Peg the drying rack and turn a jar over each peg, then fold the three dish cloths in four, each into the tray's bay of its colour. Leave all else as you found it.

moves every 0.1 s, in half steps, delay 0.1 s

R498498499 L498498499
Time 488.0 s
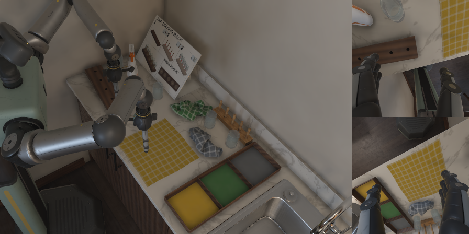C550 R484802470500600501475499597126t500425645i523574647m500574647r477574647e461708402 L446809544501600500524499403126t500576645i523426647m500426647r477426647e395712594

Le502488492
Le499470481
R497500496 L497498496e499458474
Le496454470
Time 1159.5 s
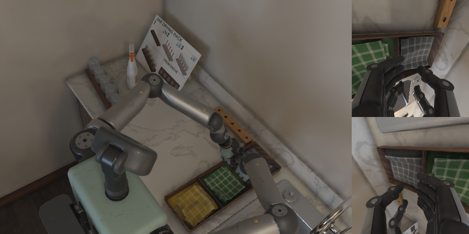C550 R605828449527585546430550449028t500476645i523522647m500522646r477522647e589735347 L592828466552585511570450551028t500524645i523478647m500478647r477478647e490740485

hold
L498498499
hold
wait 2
R492496491499500502500t500496500i500504500m500504500r500504500 L490498494499500502500t500503500i500497500m500497500r500497500
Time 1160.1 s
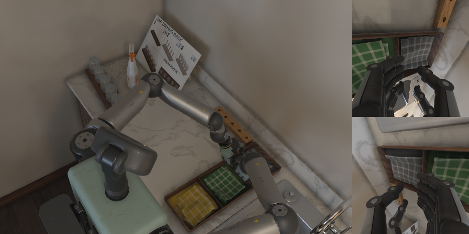C550 R604827449527585546430550449028t500476645i523522647m500522646r477522647e589735347 L592827466552585511570450551028t500524645i523478647m500478647r477478647e490740485

R485494482498500503500t500494500i500506500m500506500r500506500 L478496490498500503500t500506500i500494500m500494500r500494500
R476494473495500504500 L466494483497500505500m500494500
R467494465493500508500 L455492477493500508500
R459490459492500509500 L446492474491500511500
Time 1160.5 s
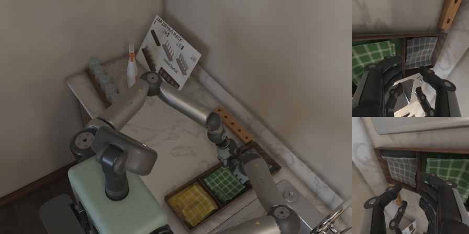C550 R601827445524586544428547448038t500472645i523527647m500527647r477527647e590734345 L587827463549586509572453552038t500528645i523473647m500473647r477473647e488739486

R454490451491500511500 L437492469492500514500
R452490447491500511500 L432492466492500514500
R452490447491500511500e500484479 L435492465490500513500
R452490447489500512500 L434492467490500513500
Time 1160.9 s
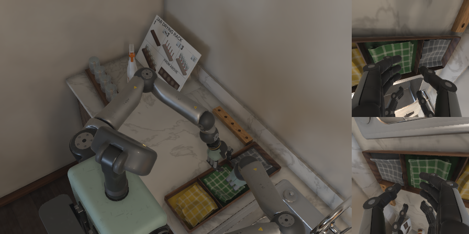C550 R591825434517591539425538446040t500471645i523528647m500528647r477528647e591731339 L573825456541591503576464555040t500529645i523472647m500472647r477472647e483737489

R451490449489500512500 L432494466492500514500e485486506
R452492450491502511500 L435496465493500512500
R454494447491500511500 L435498465492500509500
R452496446491500511500 L436500464492500509500
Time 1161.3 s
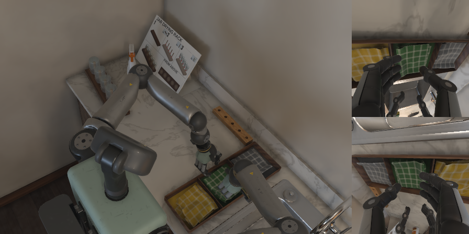C550 R580823423509594532422527444040t500471645i523528647m500528647r477528647e591728334 L559825448533594498578474557040t500529645i523472647m500472647r477472647e478735491

R452496447492500509500 L436502464492500509500
R452496446493500508500e500492475 L435502461493500508500
R454496447493500508500e500494475 L434502463493500508500
R452496446493500508500e501496473 L436502464493502508500
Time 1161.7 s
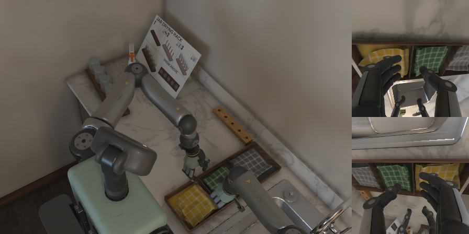C550 R569822410502596527420518443040t500471645i523528647m500528647r477528647e591726326 L543825439527596492580483558040t500529645i523472647m500472647r477472647e473735494

R452498446494500510500e500496472 L436504464492502507500
R458498453495500509500e499498477 L442502468492500507500
R463496459494500506500 L450502470494500506500
R469496464494500506500 L459502475497500505500
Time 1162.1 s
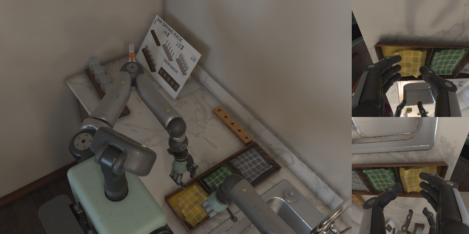C550 R560822400497597524419512442040t500471645i523528647m500528647r477528647e591726321 L532826433523596487580489559040t500529645i523472647m500472647r477472647e470736495

R475498472495500504500 L465502480497500505500e496498503
R482500479498500503500 L474500485495500504500e496498500
R486498485498500503500 L481500489
R491498492 L488500493
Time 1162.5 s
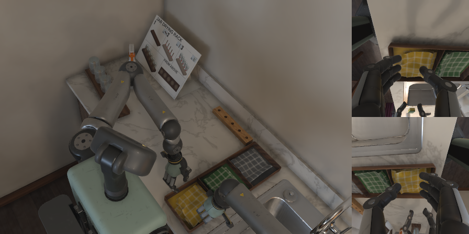C550 R556822395494597521419508442040t500471645i523528647m500528647r477528647e591725318 L525827428520597484581493559040t500529645i523472647m500472647r477472647e469736496

hold
hold
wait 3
L500500500
hold
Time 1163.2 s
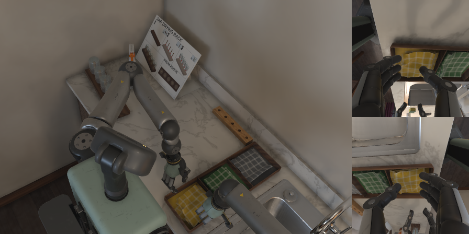C550 R555822394493598521419507442040t500471645i523528647m500528647r477528647e591725318 L524827428520597484581493559040t500529645i523472647m500472647r477472647e468736496

hold
hold
R495504513498500499500t500503500i500496500m500497500r500496500 L496492516495502497500t500496500i500504500m500504500r500504500
R491508532495500497500t500505500i500495500m500495500r500494500 L494484536490506494500t500497500i500502500m500501500r500501500
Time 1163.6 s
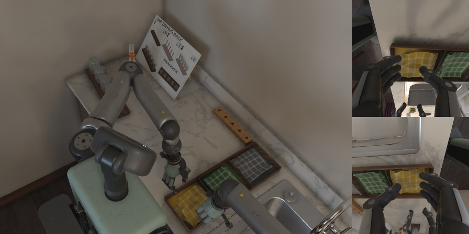C550 R555822395493598521419507442040t500471645i523528647m500528647r477528647e591725318 L525827428520597484581493558040t500529645i523472647m500472647r477472647e468736496

R485514556492500498500i500495500 L489476560483508493500t500494498i500503499m500503499r500503499
R480518572490500497500t500501500i500499500m500499500r500499500 L489472576478508490500t500497500i500503500m500503500r500502500
R480520576489500496500t500504499i500498499m500498499r500498499 L490468584475508488500t500497500i500502500m500502500r500501500
R481518574489500496500t500501500i500499500m500499500r500499500 L491466582475510488500t500495499i500503500m500502500r500502500
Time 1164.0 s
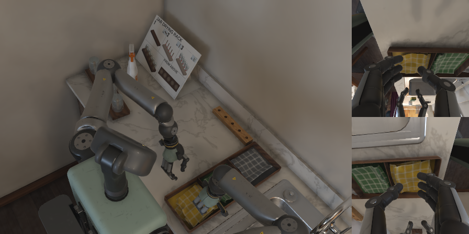C550 R552826407495599514419504441032t500474645i523523647m500524647r477523647e590726335 L523821442525592470584495555032t500525645i523476647m500476646r477475646e446740501

R481522570491500495500e465504602 L494464572475510488500t500500501i500501500r500502500
R483526566491502495500t500504500i500498500m500498500r500497500 L500462562474510490500t500501500
R484532562490502497500t500507498i500496499m500496499r500496499 L504460555474508490500
R484540557492500498500t500500501i500499500m500499500r500501500 L507460550474508490500e483500497
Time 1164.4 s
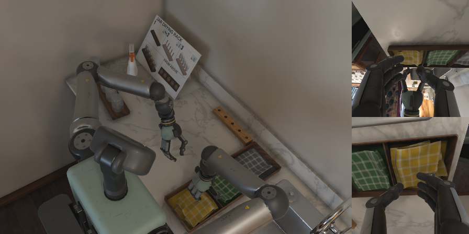C550 R548831423498600506419502442028t500477644i523522646m500522646r477521647e582727358 L522813458530581450587498549030t500524645i523477647m500477646r477477646e426744501

R483542546495500497500i500501500r500502500 L504466541475508491500e494496499
R487538536497500498500t500497501 L504470534480506491500
R489528524498500499500 L502478524485504494500
R492518514499500497500 L501484514490502497500
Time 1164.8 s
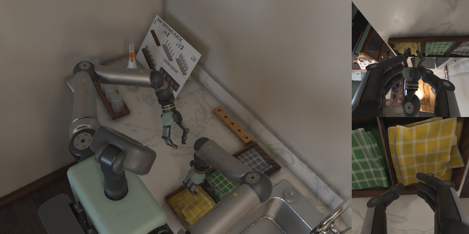C550 R544841434499600500419499441027t500477645i523522646m500521646r477522646e574734375 L523806469533569435590499544031t500525645i523477647m500477646r477477646e423744500

R497508505 L501492503494502499500
L501496498
hold
hold
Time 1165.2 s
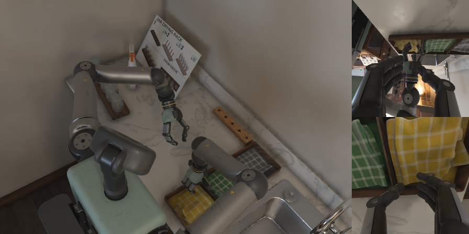C550 R544842435500600500419500441027t500477645i523522646m500521646r477522647e573735376 L523805469532566433590500543031t500525645i523477647m500477646r477477646e423744501

hold
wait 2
L498498495
hold
L500500496
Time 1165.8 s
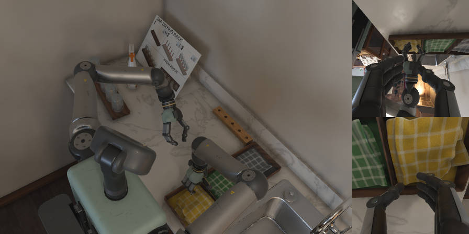C550 R544842435500600500419500441027t500477645i523522646m500521646r477522647e573735376 L523805469532566433590500543031t500525645i523477647m500477646r477477646e423744501

hold
hold
R501502498
R502508497
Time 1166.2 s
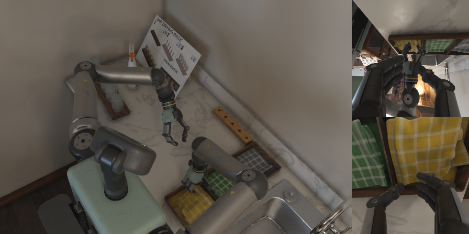C550 R544842435500600500419500442027t500477645i523522646m500521646r477522647e573735376 L523805469532566433590500543031t500525645i523477647m500477646r477477646e424744501

R504514497
R505516498
R504518497
R502518497
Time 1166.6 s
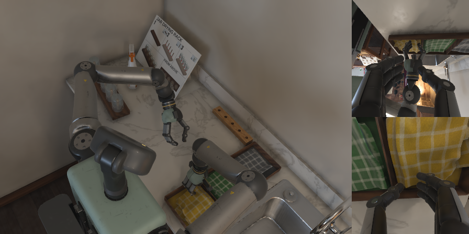C550 R545846435500600500419500442027t500477645i523522646m500521646r477522647e573737376 L523805469532566433590500544031t500525645i523477647m500477646r477477646e424744501

R499514497
R499512497
R499508497
R499506497
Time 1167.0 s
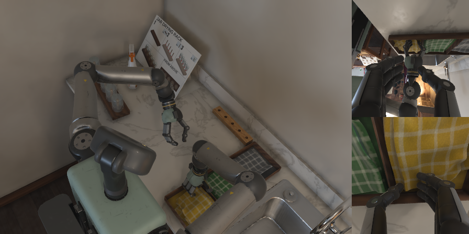C550 R545849435500600500419500441027t500477645i523522646m500521646r477522647e573740377 L523805469532566433590500543031t500525645i523477647m500477646r477477646e424744501

hold
hold
hold
R499502497t500503500i500497500m500497500r500497500
R499504497t500505500i500496500m500496500r500495500
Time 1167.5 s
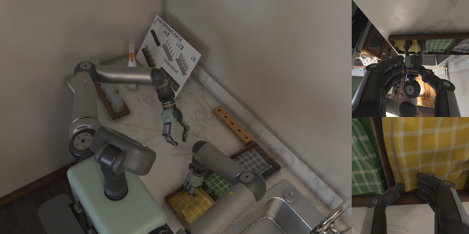C550 R545850435501600500419500441027t500477645i523522646m500521646r477522647e573740377 L523805469532566433590500543031t500525645i523477647m500477646r477477646e424744501

R501504498i500496500
Rt500505500i500496500m500496500r500495500
Rt500505500i500496500m500496500r500495500
Rt500505500i500496500r500495500
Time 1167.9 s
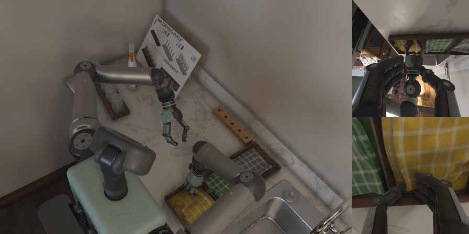C550 R545850435500600500419500442021t500481645i523518646m500519646r477517647e573741377 L523805469532566433590500543031t500525645i523477647m500477646r477477646e424744501

Rt500505500i500496500m500495500r500495500
Rt500505500i500496500r500495500
R502504497t500506500i500496500m500499500r500495500
Ri500495500r500495500
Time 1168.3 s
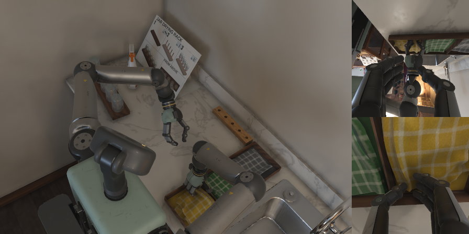C550 R545850435500600500419500442015t500485645i523513646m500518647r477511647e573740377 L523805469532566433590500543031t500525645i523477647m500477646r477477646e424744501

Rt500505500i500495500r500495500
R499504497t500505500i500495500r500495500
Rt500505500i500495500r500495500
Rt500505500i500495500r500495500
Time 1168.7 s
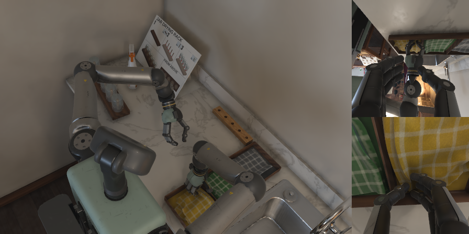C550 R546850436500600500419501442012t500490645i523508647m500519647r477505647e573740377 L523805469532566433590500543031t500525645i523477647m500477646r477477646e424744501

R500504496t500505500i500495500r500495500
Rt500505500i500495500
R501502498i500497500r500499500
Rt500505498i500497499m500496499r500498499
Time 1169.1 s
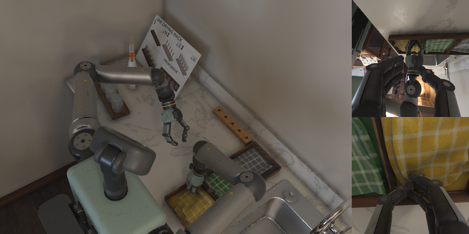C550 R546850436500600500419501442008t500494646i523504647m500519647r477501647e573741377 L523805469532566433590500543031t500525645i523477647m500477646r477477646e424744501

Rt500508496i500495498m500494499r500496498
Rt500508496m500493498
Ri500495498m500495499
hold
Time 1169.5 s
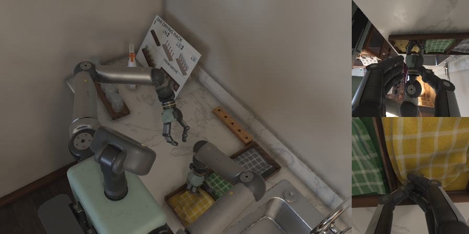C550 R546850436500600500419500442001t500498644i523501647m500517646r477497645e573741378 L523805469532566433590500543031t500525645i523477647m500477646r477477646e424744501

hold
R498492495
R499482493
R499468490
R498458487503500499500
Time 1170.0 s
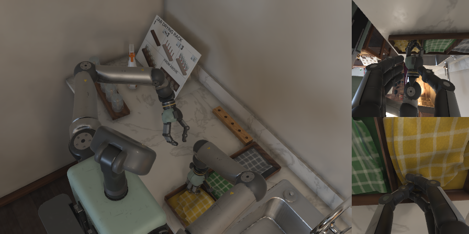C550 R546848435500600500419500441000t500499643i523499645m500517647r477497645e573739377 L523805469532566433590500543031t500525645i523477647m500477646r477477646e424744501

R497456485504500497500
R497456485504500497500e504466484
R499456486504500497500
R500456484505500496500 L499498497
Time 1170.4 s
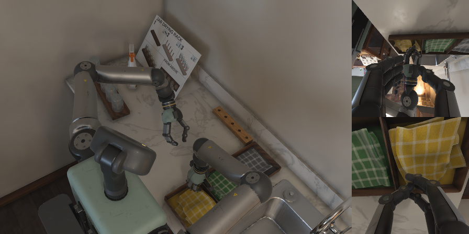C550 R546838433502600503419503442000t500500643i523498645m500517647r477497645e575733373 L523805469532566433590500543031t500525645i523477647m500477646r477477646e424744501

R498456483505500496500
R496460482505500498500
R497466485504500497500
R500474488
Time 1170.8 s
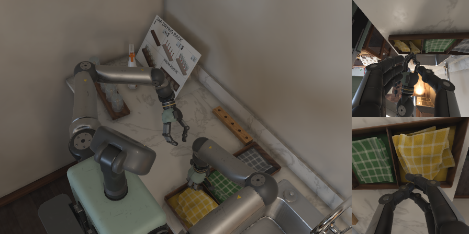C550 R545829430504600507419508442000t500500643i523498645m500517647r477497645e576726368 L523805469532566433590500543031t500525645i523477647m500477646r477477646e424744501

R499486493501500498500
hold
hold
R499500497
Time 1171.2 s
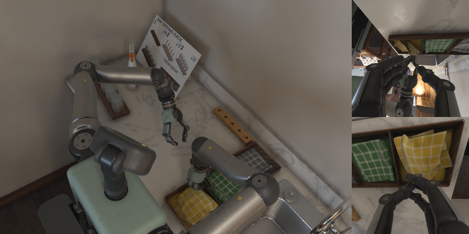C550 R545826429506600508419509442000t500500643i523498645m500517647r477497645e576724367 L523805469532566433590500543031t500525645i523477647m500477646r477477646e424744501

hold
hold
hold
hold
R500500496
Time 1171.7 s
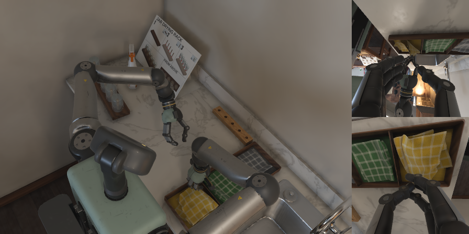C550 R545827429506600508419509442000t500500643i523498645m500517647r477497645e576724367 L523805469532566433590500543031t500525645i523477647m500477646r477477646e424744501

hold
hold
R499498497
hold
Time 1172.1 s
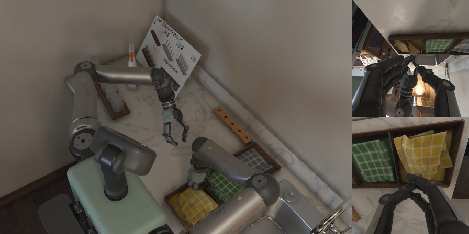C550 R545827429506600508419509442000t500500643i523498645m500517647r477497645e576724367 L523805469532566433590500543031t500525645i523477647m500477646r477477646e424744501

hold
hold
hold
hold
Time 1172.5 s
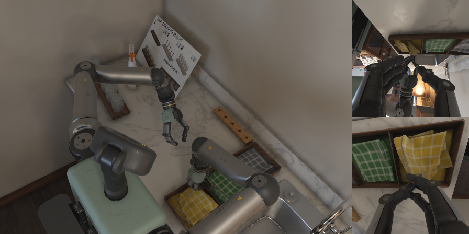C550 R545827429505600508419509442000t500500643i523498645m500517647r477497645e576724367 L523805469532566433590500543031t500525645i523477647m500477646r477477646e424744501

hold
hold
hold
hold
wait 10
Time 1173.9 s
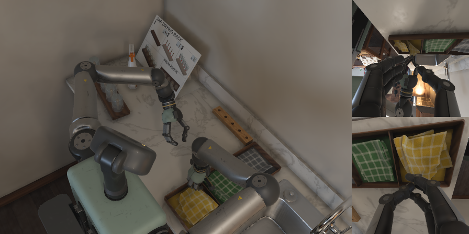C550 R545827429506600508419509442000t500501643i523498645m500517647r477497645e576724367 L523805469532566433590500543031t500525645i523477647m500477646r477477646e424744501

hold
hold
hold
hold
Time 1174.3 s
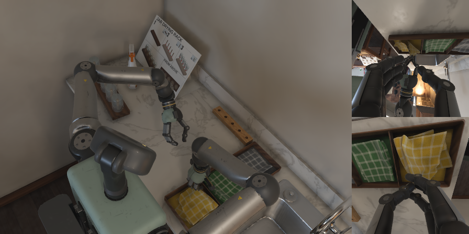C550 R545827429506600508419509442000t500501643i523498645m500517647r477497645e576724367 L523805469532566433590500543031t500525645i523477647m500477646r477477646e424744501

hold
hold
Rm500495498
hold
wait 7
